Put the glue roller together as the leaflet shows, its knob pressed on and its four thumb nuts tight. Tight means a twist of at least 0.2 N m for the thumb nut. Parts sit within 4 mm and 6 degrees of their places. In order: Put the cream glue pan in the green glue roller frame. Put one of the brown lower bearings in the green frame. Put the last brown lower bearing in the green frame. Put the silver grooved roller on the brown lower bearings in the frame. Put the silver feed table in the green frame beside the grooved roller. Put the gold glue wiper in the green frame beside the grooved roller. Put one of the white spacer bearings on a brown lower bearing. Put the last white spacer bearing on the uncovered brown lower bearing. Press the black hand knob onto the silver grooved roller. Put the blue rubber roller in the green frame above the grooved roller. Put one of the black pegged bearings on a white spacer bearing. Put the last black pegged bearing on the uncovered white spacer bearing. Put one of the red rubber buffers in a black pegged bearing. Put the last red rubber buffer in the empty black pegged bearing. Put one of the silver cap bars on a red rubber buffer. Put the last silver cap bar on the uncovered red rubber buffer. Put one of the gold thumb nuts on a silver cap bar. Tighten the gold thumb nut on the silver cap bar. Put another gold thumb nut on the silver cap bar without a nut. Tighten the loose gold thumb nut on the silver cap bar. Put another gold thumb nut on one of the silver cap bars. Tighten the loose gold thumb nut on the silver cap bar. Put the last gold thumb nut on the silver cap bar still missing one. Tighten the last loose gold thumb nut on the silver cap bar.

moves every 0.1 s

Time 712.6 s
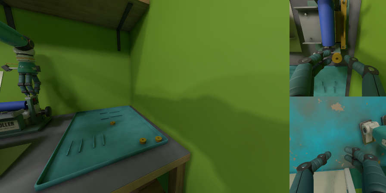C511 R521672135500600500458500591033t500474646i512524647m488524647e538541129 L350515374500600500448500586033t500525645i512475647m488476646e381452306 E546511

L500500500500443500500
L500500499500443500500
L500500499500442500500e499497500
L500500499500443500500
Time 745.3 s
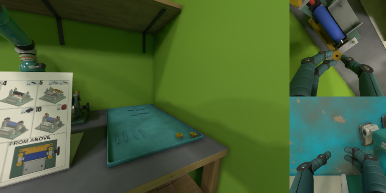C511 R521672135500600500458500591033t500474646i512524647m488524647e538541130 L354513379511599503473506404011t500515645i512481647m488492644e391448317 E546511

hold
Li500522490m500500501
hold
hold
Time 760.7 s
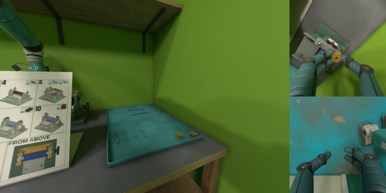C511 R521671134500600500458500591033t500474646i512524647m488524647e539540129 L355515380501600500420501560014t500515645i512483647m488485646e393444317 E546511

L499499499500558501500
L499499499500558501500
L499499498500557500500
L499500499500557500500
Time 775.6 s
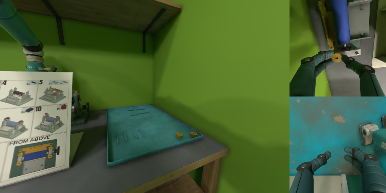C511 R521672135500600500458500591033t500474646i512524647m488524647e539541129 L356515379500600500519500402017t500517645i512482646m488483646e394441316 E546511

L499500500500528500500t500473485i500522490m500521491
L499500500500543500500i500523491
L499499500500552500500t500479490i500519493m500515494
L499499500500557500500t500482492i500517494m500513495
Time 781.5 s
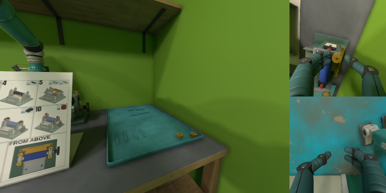C511 R521672134500600500458500591033t500474646i512524647m488524647e539541129 L355515380500600500436500576033t500526646i512476646m488475647e393444317 E546511

L500500499500443500500
L499500499500443500500
L500500500500443500500
L500500499500442500500
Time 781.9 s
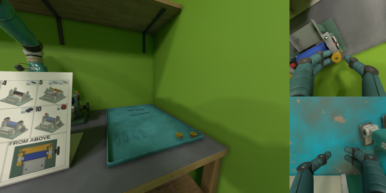C511 R521672135500600500458500591033t500474646i512524647m488524647e539541129 L355515380500600500400500500033t500526646i512476646m488475647e393443317 E546511

L501500499500443500500
L501500499500443500500
L500500499499443500500
L501499499500443500500
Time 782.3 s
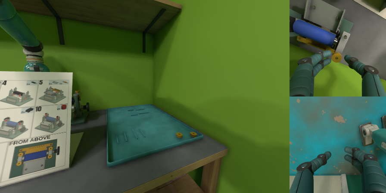C511 R521672135500600500458500591033t500474646i512524647m488524647e539541129 L355515379500600499434500425033t500526646i512476646m488475647e393443317 E546511

L501500499500443500500
L501500499500444500500
L501501500500450500500
L501500500500459500500
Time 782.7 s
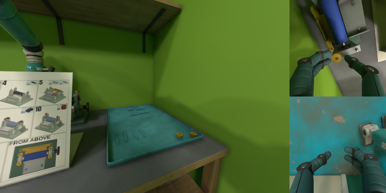C511 R521672135500600500458500591033t500474646i512524647m488524647e539541129 L356515379500600500507500400033t500526646i512476646m488475647e394442317 E546511

L500499500500476500500
hold
L500500500
hold
Lt500495500i500504500m500505500
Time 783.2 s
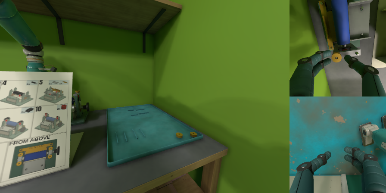C511 R521672135500600500458500591033t500474646i512524647m488524647e539541129 L356515379500600500521500402033t500526646i512476646m488475647e394441317 E546511

L500501501t500488500i500512500m500512500
Lt500492498i500505499m500506499
L500501500t500497500i500502500m500503500
L500501500500502500500t500493498i500504499m500505498
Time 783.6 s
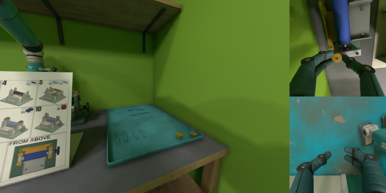C511 R521672135500600500458500591033t500474646i512524647m488524647e539541129 L356515379500600500520500402020t500518645i512482646m488482647e394442317 E546511

L499500500500513500500t500483493i500514496m500514495
L499501500500526500500t500473486i500522491m500522490
L499501501500539500500t500471484i500524490m500524490
L499500501500548500500i500523490m500523490
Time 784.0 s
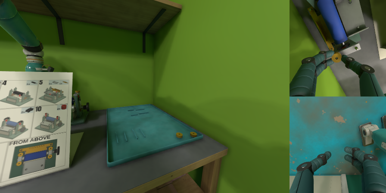C511 R521672135500600500458500591033t500474646i512524647m488524647e539541129 L355515379500600500484500401015t500516645i512483646m488484646e394442317 E546511

L500500501500551500500
L500500501500552500500t500474487i500521491m500519492
L500500500500552500500t500480490i500517493m500514494e496502498
L500500500500552500500t500478489i500519492m500516494
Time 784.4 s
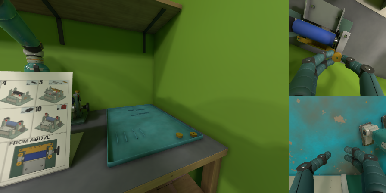C511 R521672134500600500458500591033t500474646i512524647m488524647e539541129 L355515379500600500420500440015t500516645i512483646m488485646e393443317 E546511

L500500500500553500500t500479490i500518493m500515494
L499500500500552500500t500476488i500520491m500517493
L499500500500552500500t500473486i500522490m500519492
L499500500499552500500t500472485i500524489m500520491
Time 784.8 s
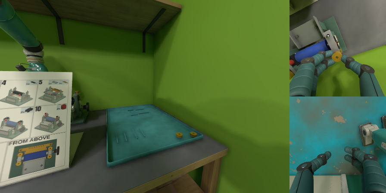C511 R521671134500600500458500591033t500474646i512524647m488524647e539540129 L355515380501600501401501514014t500515645i512480647m488488645e393444317 E546511

L499500497499553501500i500528487m500515493
L498500494499553502500t500476487i500531486m500501500
L494500492499547502500t500479489i500526490m500501500
L490500491499538503500t500482490
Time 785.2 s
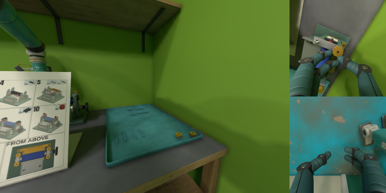C511 R521671134500600500458500591033t500474646i512524647m488524647e538540129 L358515382504600500437502578000t500504640i512480647m488498641e392445317 E546511

L485500492500523504500t500489495i500523492m500504499
Lt500494498i500519494m500503500
Lt500497500i500516495m500502501
Lt500512506i500505500m500491505
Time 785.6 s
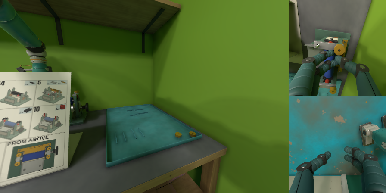C511 R521672134500600500458500591033t500474646i512524647m488524647e538540129 L360515381505600501453502588000t500502641i512483647m488497642e392444317 E546511

Lt500515504i500503499m500487504
Lt500522503i500494498m500480503
Li500494498m500485501
Li500494498
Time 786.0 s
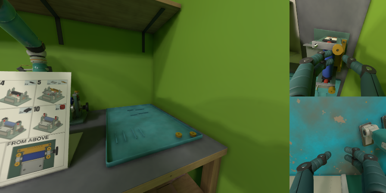C511 R521671134500600500458500591033t500474646i512524647m488524647e538540129 L359515382505600502452501588027t500522645i512478646m488479646e392444317 E546511

Li500495499
Li500495500m500498500
Li500495501
hold
Li500494502
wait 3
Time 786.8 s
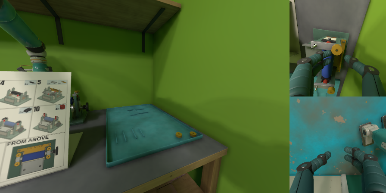C511 R521671134500600500458500591033t500474646i512524647m488524647e538540129 L359515382504600502452500588033t500526645i512477646m488475647e392444316 E546511

L487498493t500503500i500490502m500497500
L492497496i500489502
L494495496i500488502
L494493495
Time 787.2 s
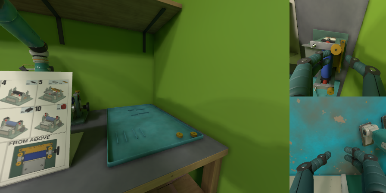C511 R521671134500600500458500591033t500474646i512524647m488524647e539540129 L360515383502600501453500588039t500528645i512473647m488472647e393444317 E546511

L493492494i500493500
L496495497i500503499
L493497496i500506499
L490498495
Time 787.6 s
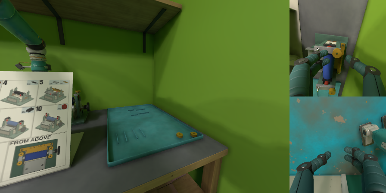C511 R521672134500600500458500591033t500474646i512524647m488524647e539540129 L357512381500600500454500589041t500529645i512469647m488472647e393443316 E546511

L493498496i500503500
hold
L500500500
hold
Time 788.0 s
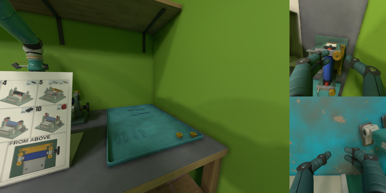C511 R521672134500600500458500591033t500474646i512524647m488524647e539540129 L355512380500600500454500589040t500529645i512471647m488472647e393443316 E546511

Lt500497500i500504500m500503500
Lt500494499i500505499m500504499
Lt500497500i500503500m500503500
Lt500493499i500506499m500505499
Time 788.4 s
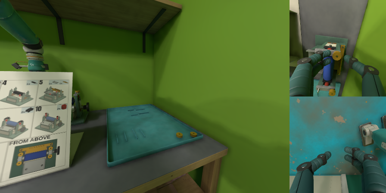C511 R521672135500600500458500591033t500474646i512524647m488524647e539541129 L355512380500600500454500589032t500524645i512475647m488475646e393443316 E546511

L500501500500499500500t500501500i500501500m500500501
L500502500500490500500i500499500
L500504500500479500500
L501505501500468500500
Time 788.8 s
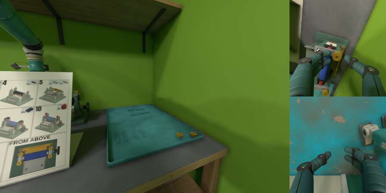C511 R521672135500600500458500591033t500474646i512524647m488524647e539541129 L355513380500600500436500576033t500525645i512476646m488475647e393443316 E546511

L501505501500462500500
L501505500500464500500
L500504500500470500500
L500502500500482500500
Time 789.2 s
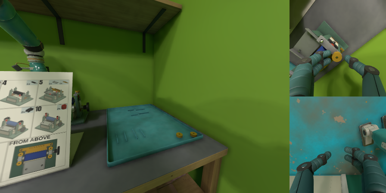C511 R521672135500600500458500591033t500474646i512524647m488524647e539541129 L355515380500600500407500537033t500525645i512476646m488475647e393443317 E546511

hold
hold
L500498500t500497500i500504500m500505499
L499497499t500496500m500506499
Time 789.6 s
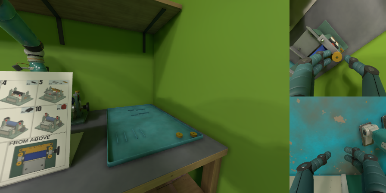C511 R521672135500600500458500591033t500474646i512524647m488524647e539541129 L355514380500600500406500535030t500524645i512477646m488477647e393443317 E546511

Li500505500
Lt500496500i500505500m500505500
Lt500496500i500505500m500504500
Lt500496500i500505500m500504500
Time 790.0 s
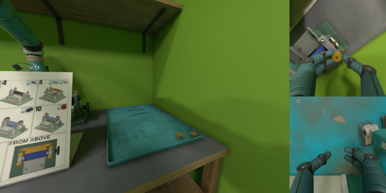C511 R521672135500600500458500591033t500474646i512524647m488524647e539541129 L355514380500600500406500535020t500519645i512482647m488483646e393443317 E546511

Lt500496500i500499500m500501500
L500500500500502500500t500501500i500501500
L500500500500511500500t500490496i500510496m500509497
L500501501500520500500t500481492i500518494m500516494
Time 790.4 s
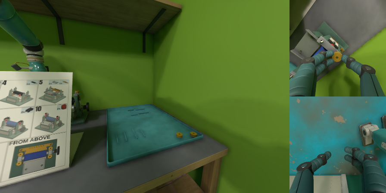C511 R521672135500600500458500591033t500474646i512524647m488524647e539541129 L355514380500600500411500546016t500517644i512484646m488484646e393443317 E546511

L500500501500526500500t500483493i500515495m500514495
L500500501500527500500t500482492i500516494m500515494
L500501500500518500500t500480490i500518492m500516493
L500501500t500479489i500521491m500518492
